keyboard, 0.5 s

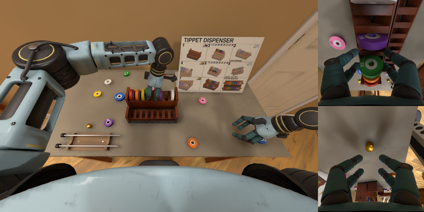R 371 484 163, -40 91 15, -35 0 -94, 35, tips 19 -26 131, 19 25 131, -19 26 131, -19 -26 131. L -35 423 343, -20 98 0, 0 0 -100, 54, tips 19 35 131, 19 -35 131, -19 -35 131, -19 35 131. Base. Head 0 58. Camera 540, 0 85 53, 100 0 0

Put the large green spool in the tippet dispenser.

L> d2 f4 s1 l6 ring 0 -1 1
